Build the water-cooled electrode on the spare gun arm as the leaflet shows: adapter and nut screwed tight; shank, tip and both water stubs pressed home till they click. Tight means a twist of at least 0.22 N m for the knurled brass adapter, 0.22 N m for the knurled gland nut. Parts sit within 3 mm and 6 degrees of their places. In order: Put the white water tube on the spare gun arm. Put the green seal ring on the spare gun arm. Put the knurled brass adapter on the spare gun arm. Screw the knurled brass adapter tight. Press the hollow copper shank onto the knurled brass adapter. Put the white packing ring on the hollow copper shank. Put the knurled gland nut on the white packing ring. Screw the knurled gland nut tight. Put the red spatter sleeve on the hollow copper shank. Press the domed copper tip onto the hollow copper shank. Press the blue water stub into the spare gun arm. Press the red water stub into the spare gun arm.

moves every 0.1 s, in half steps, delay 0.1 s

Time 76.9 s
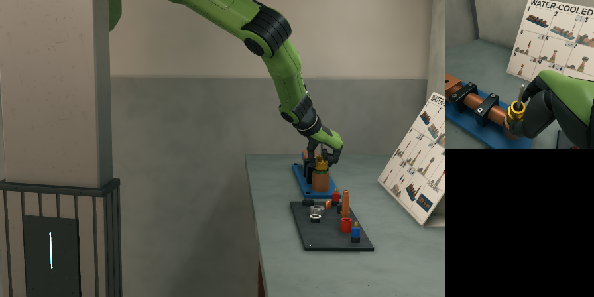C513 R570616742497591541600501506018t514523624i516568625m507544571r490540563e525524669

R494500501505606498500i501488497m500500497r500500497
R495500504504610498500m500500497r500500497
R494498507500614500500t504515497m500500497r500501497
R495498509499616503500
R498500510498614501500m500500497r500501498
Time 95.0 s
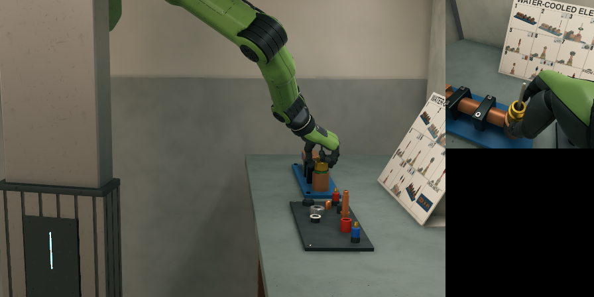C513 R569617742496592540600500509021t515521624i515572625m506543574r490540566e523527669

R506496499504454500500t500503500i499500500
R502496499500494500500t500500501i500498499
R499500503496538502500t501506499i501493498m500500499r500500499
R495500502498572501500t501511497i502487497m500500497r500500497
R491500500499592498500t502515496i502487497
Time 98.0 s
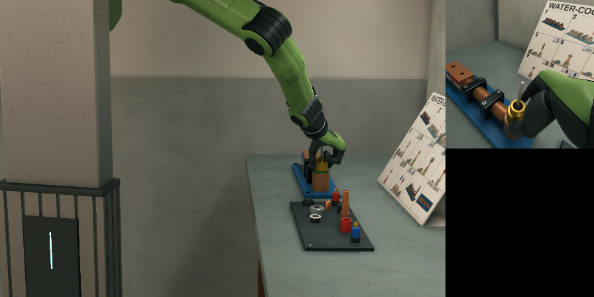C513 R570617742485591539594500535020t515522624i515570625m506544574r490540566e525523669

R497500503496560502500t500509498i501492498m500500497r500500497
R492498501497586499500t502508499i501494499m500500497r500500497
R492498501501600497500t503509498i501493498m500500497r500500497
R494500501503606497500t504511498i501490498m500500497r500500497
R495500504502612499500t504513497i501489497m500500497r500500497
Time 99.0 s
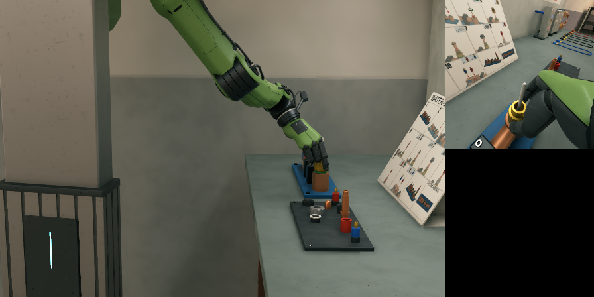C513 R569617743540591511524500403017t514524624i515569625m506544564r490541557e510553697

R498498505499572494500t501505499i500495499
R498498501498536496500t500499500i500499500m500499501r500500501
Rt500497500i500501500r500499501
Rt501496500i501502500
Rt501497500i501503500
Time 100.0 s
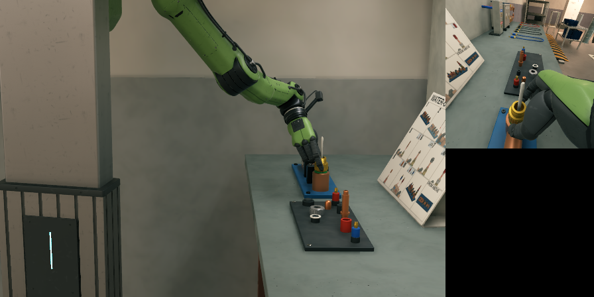C513 R569617743544590494487500401025t514518624i515574625m506543568r490540560e510552717

R502498490501420506500m500500504r500500504
R502500490500402504500m500500503
R503500492500392500500r500501502
R505500496501388497500m500500501
R505502498501388497500
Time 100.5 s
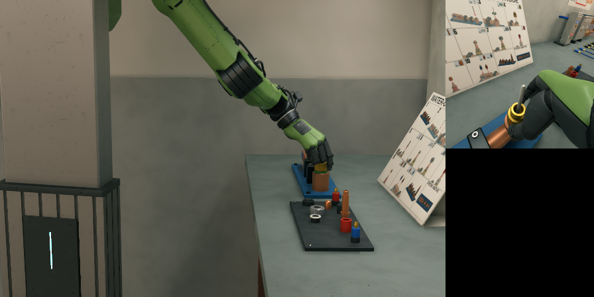C513 R569616742532591526564500423026t515518624i515575625m506543573r490540566e511550688

R505502498500390500500
R506500499497392503500t501505500i501496500r500500499
R507500501497396503500i500496500r500499500
R510502502501406502500i500496500
R511500500507424501500t500504500i500496500
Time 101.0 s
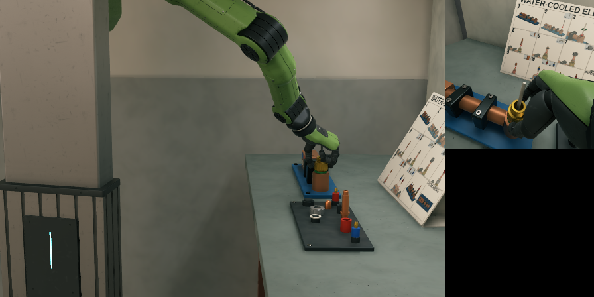C513 R569617742495592540599500512021t515522624i515572625m506543574r490540566e523527669

R505498498504460500500i500501500
R503498501500500500500t500503500
R499500503496542500500i500496499r500501499
R496498502496572500500t501508498i501490498m500500498r500501498
R494498501499586498500t501514497i501485497m500500497r500500497
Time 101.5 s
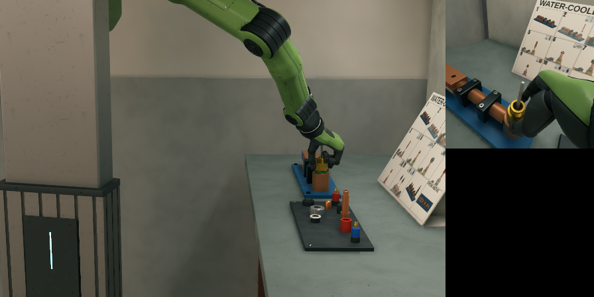C513 R570617742490591540597500524019t515523624i515572625m506543574r490540566e525524669

R494500501504592498500i501488498m500500497r500500497
R495500502504594498500t503515497i501488498m500500497r500500497
R495500504502594499500t504515497m500500497r500500497
R496500506500594500500m500500497r500500497
R499500507498594501500m500500497r500500497
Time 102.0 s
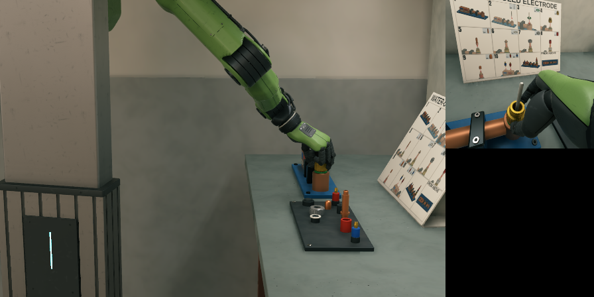C513 R569617742526591534579500439017t513523624i515568625m507543569r490540561e515541676

R499500507498594501500
R499500507498584501500t504510498i501493498
R502500505498552501500t501503500i500498500m500500501r500500501
Rt500499500i500501500
R503498497500494500500t501497500i501501500
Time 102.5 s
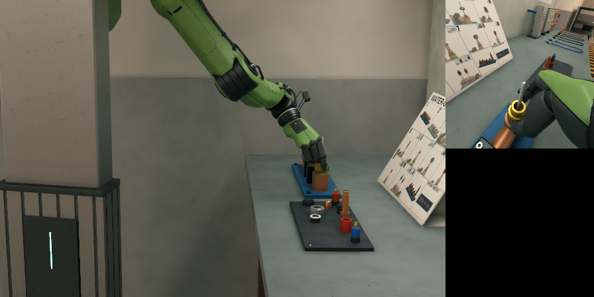C513 R568617743540591511527500404017t512524624i515569625m507543566r490540559e510553700

R502500495500474500500t501496500i500502500
R504500494502444499500t501495500i500504500m500500501r500500501
R506500493501420497500t502496500i500504500m500500504r500500503
R504500494501410497500t502498500i500503500m500500505r500500504
R505500496501408497500t502500500m500500505r500500504
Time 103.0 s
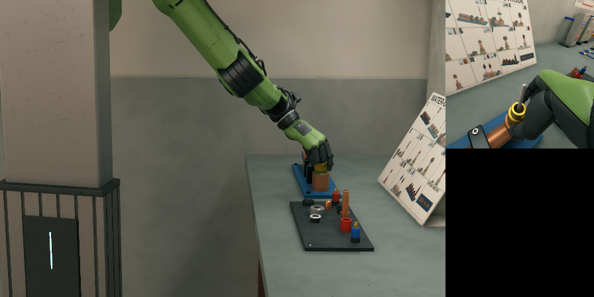C513 R569617742532591527566500425026t513517624i515574625m507543570r490540562e512549686

R505500498500406500500i500501500r500500503
R504500500499406503500t501501500i500499500r500500502
R505500502497408503500t501506499i500495499
R507500501496410502500t501504500i500496500r500500501
R507500501503420501500t500504500i500495500
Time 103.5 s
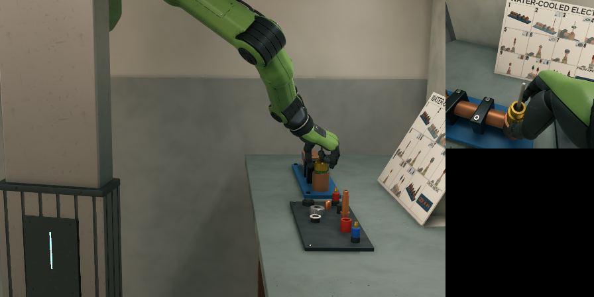C513 R570617742503591540600500493024t515519624i515573625m507543574r490540565e522529669

R506500499507438501500t500498501
R504498498504468500500t500501500i500499500
R500498500500502500500t500506499i501494499m500501499r500500498
R496500502496542502500t501512497i502488497m500500497r500500497
R494500501496572500500t501511498i501489497
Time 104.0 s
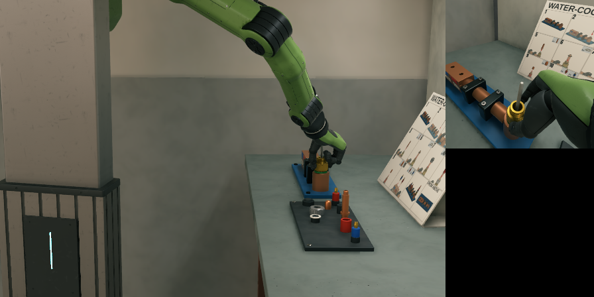C513 R570617742487591540595500531019t515522624i515569625m507543573r490540565e525523669

R491498500499586498500m500500497r500500497
R491500500503592497500t503512498i501490498m500500497r500500497
R495500502503594497500m500500497
R495500504501594497500t504514497i502488497m500500497r500500497
R496500506500594500500t504515497m500500497
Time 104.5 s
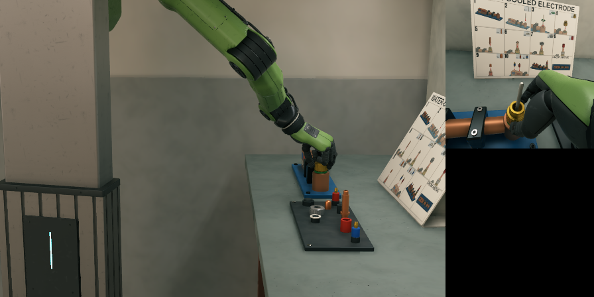C513 R569617742520591537588500453018t514523624i515567625m507543568r490540561e517537672

R497500508498594501500m500500497r500501497
R499500507498592501500
R501500508498582501500t503510498i501492498
R502498505497552499500t501503500i500497500m500500501r500499501
R503498501499522498500t500499500i500501500
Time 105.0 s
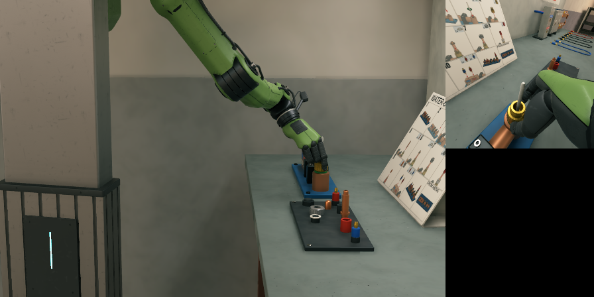C513 R568617743539591512529500404017t513523624i515569625m507543565r490541557e510553697

Rt501497500i500501500
R502500499500502500500t502496500i501502500
Rt502497500i501503500
Rt501498500i500502500
R500500500500498500500i500503500m500500503r500500503
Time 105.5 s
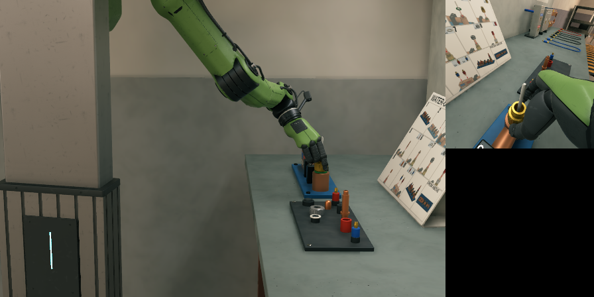C513 R569617743540591510524500403024t514519624i516572625m507543566r490540559e510553701

R499500498500488500500t501500500m500500505r500500505
R500500496500472500500i499503500m500500506r500500505
R504500494500444500500m499500505r500500504
R506500493499420498500r500500503
R504500494501408497500
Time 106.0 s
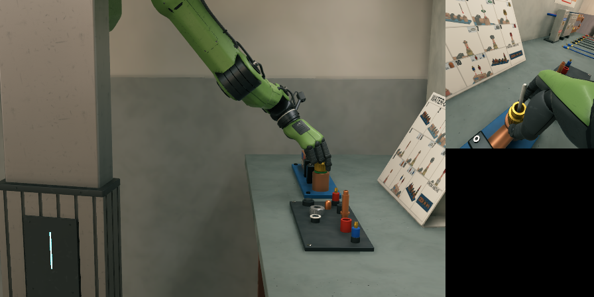C513 R569617742535591521552500415026t514518624i515575625m506543573r490540564e511551692

R502500495502406499500
R503500497500406500500m500500501
R506500499499406503500t500503500i500497500
R507500501497406503500t501504500i501496500
R507500501497410503500t500503500i500496500
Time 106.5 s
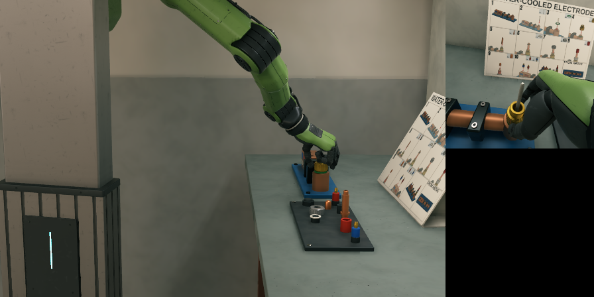C513 R569617742507591540599500484024t515519624i515574625m506543574r490540566e520533671

R507500501503420501500t500504500i500495500
R507498501507438501500m500501500
R504498500504468500500t500499500i500499500
R501498502500502500500t500504499i501495499m500501499r500500499
R497500503496542500500t500509498i501490497m500500497r500500497
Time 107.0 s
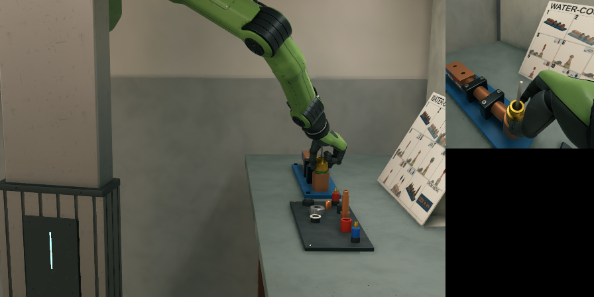C513 R570617742485591540593500537020t515522624i515571625m506543574r490540566e525523669

R494500501496572500500t501508499i501492499
R491498500499586498500i500495499m500500497r500500497
R491498500504592498500t503508499i500494499m500500497r500500497
R493500503504594498500t503510498i500492498m500500497
R495500504501594497500t503511498i501491498m500500497r500500497
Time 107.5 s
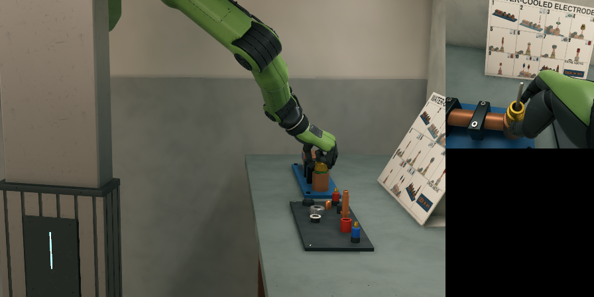C513 R569617742513591540595500468018t514522624i515568625m506544569r490540561e520532670

R496500506498594501500t504513498i502491498m500500497r500500497
R497500508498594501500t504515497i502490497m500500497
R499500507498592501500m500500497r500501498
R501500506498582501500t503510498i500493498
R502500505498552501500t501503500i500498500m500500501r500500501
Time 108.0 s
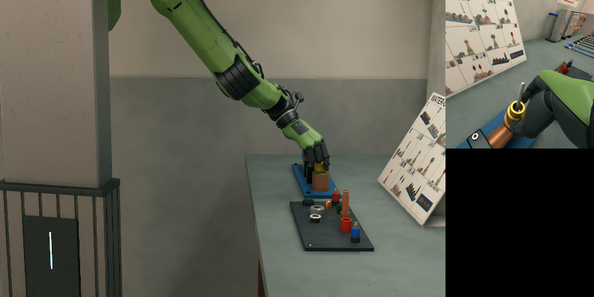C513 R568617742538591517540500408018t513523624i515568625m506544565r490541558e510551692

Rt500498500i500501500m500500502
R503498497500494500500t501496500i501501500
R504500494500474500500t501496500i501502500
R506500493500446500500t501496500i500502500
R504500494501420497500i500502500
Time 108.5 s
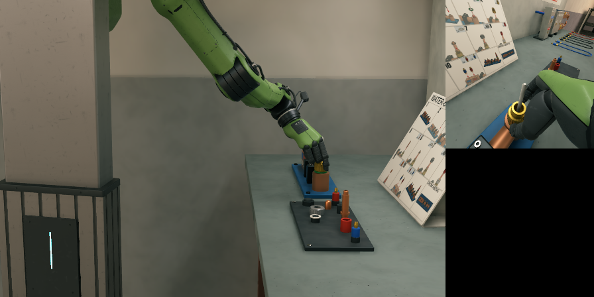C513 R569617742538591516539500408023t513519624i516571625m506544566r490540559e510553697

R501500493501408497500
R504500494502408499500t501500500i500502500m500500503r500500503
R505500498502408499500t501501500i500502500m500500505r500500504
R504500500499406503500t502501500i500502500m500500506r500500505
R505500502497406503500i500502500r500500504
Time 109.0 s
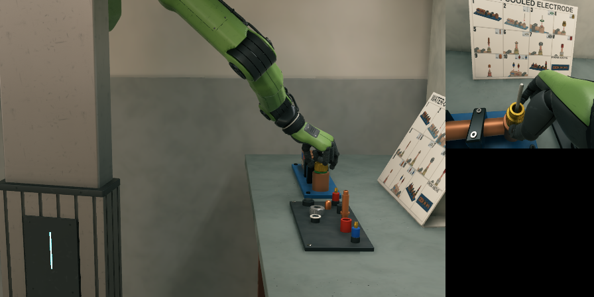C513 R570617742514591539594499467026t514518624i515574625m506544570r490540562e517537673

R507500501496410502500m500500503
R507500501503420501500r500500502
R506500499507436501500
R504498498507464501500m500500501
hold
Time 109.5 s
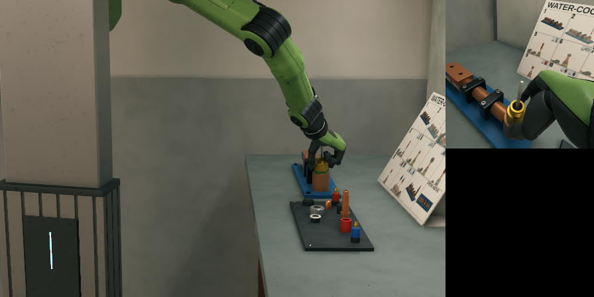C513 R570617742485590540593500537026t515518624i515575625m506543574r490540566e525524669

hold
hold
Rt500501500i500499500
Rt500506500i500494500m500500499r500500499
Rt500501500i500499500m500501500r499500500
Rt500506499i500494499m500500499r500500499
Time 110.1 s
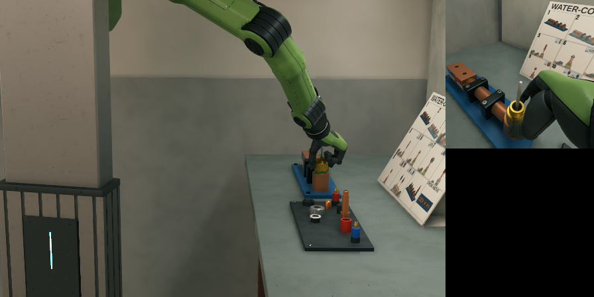C513 R570617742484590540592500538024t515519624i515574625m506543574r490540566e525523669

Rt500499500i500501500m500500501r500500501
Rt500504500i500496500m500499500r501500500
Rt501508499i501492499m500500497r500500497
Rt501507499i501493499m500500497r500500497
Rt501509498i501492498m500500497r500500497
Rm500500497r500500497
Rt501510498i501491498m500500497
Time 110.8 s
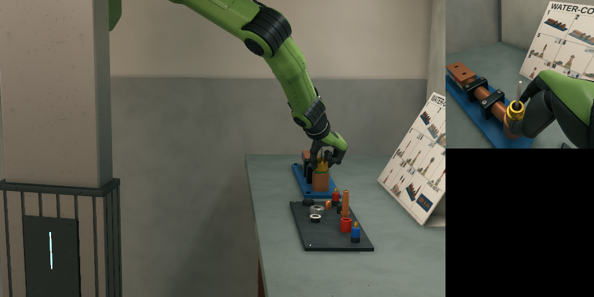C513 R570617742484590540592500538017t515524624i516569625m506543571r490540562e525524669

R498500501497504499500i501491498m500500497r500500497
R499500503496524500500t501511498m500500497r500500497
R496500502494550501500i501490498m500500497
R494500501496570500500t502513498m500500497r500501498
R493500499499578498500t503514497i501489498
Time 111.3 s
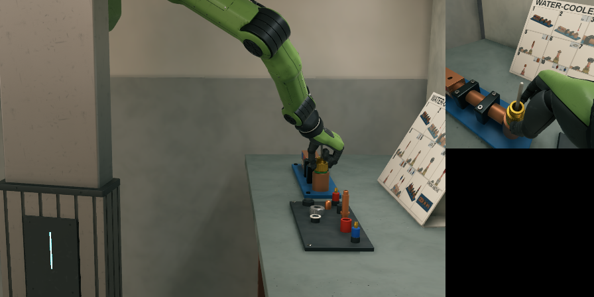C513 R570617742494591540599501514017t514523624i516568625m506543566r490540558e525524669

R494500501504580498500i501490498m500501498r500501499
R495502502504580498500r500501499
R495502504501580497500
R496502506498582501500
R498500505498580501500t504514497m500501499r499501499
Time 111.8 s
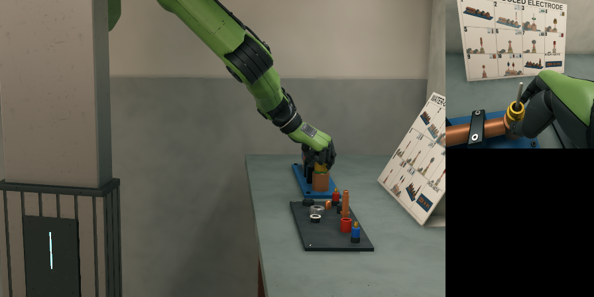C513 R569617742524591535583500444018t514523624i516567625m506544563r490542557e516540674

R501500506498578501500t504513498
R501500506498560501500t502506499i500495499
R502500504498530501500t501500500i501500500m500499501r501499501
R504502500500504500500t500498500i500501500
R505502498500486500500t501497500i501502500
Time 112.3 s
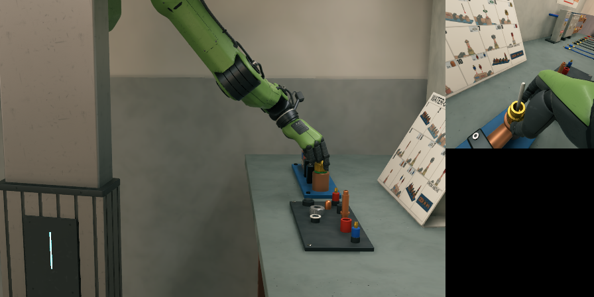C513 R568617742536591519547500412020t513522624i515569625m506545563r490542556e510551692

R505500496499464498500t501496500i500503500
R504500494501440497500
R504500494501424497500
R504500494502420499500i500502500m500500502r500499502
R503500497500420500500m500499504r500499503
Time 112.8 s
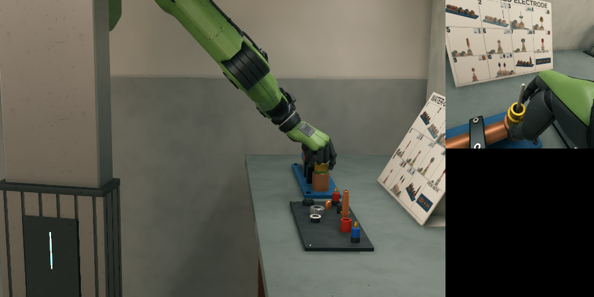C513 R570617742524591534582499443025t514518624i516572625m506544564r490542557e514544679

R504500500499420503500t501501500
R505500502497420503500i500501500m500500505r500500504
R505500502496420502500m500500505r500500505
R505500502501426502500m500500505r500499505
R506500499507436501500i499501500m500500504
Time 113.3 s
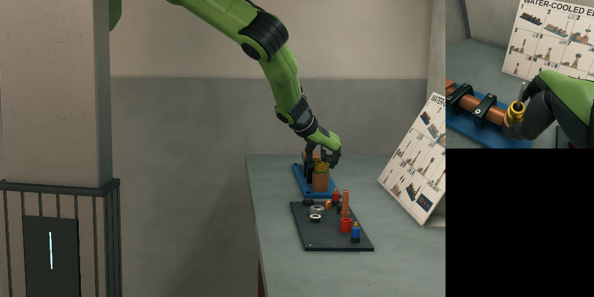C513 R570617742494592539599500514025t514518624i516574625m506543571r491541563e523526669

R504500498507458501500r500500502
R500498500504482500500
hold
R501500502
hold
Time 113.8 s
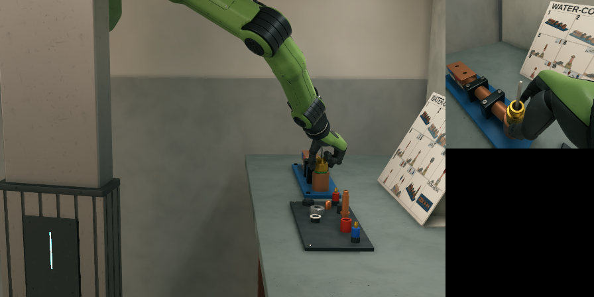C513 R570617742484590540592500539026t514518624i515575625m506543574r491540566e525523669

R500500500
R498500501t500504500i500495500
R497500503
R498500505500502500500t500504500i500495500
Rt500503500i500495500
Rt501499500i500495500
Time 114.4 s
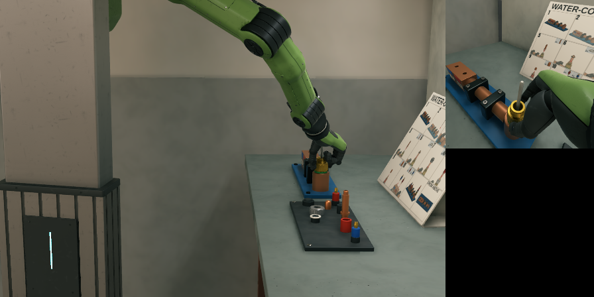C513 R570617742484590540592499538021t514522624i515571625m506543574r491540566e525524669

R498500501498502501500t501500500i500499500
R498500501498510501500t502512498i502488497m500500499r499500499
R498500501496520500500t502524494i503477492m500500497r500500497
R496498500496528500500t503531490i505471488
R496498500496532500500m500500497r500500497
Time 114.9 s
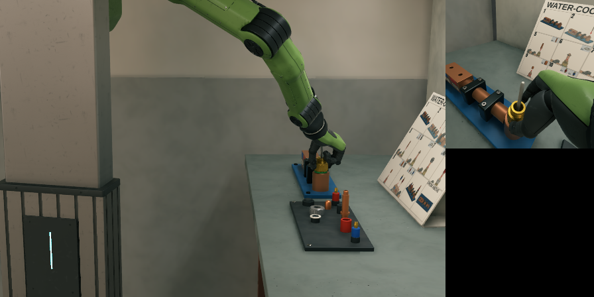C513 R570617743487591540595500530017t515523624i515568625m506543573r490540565e525524669

R496498500497532499500t504530490i504471489m500500497r500500497
R495496502500532500500t505529490m500500497
R495496504502532499500t508528490i495470487m500500497r500500497
R496498506502532499500t512527491i489470486m500500497
R500498504501532497500t515525492m500500497r500501497
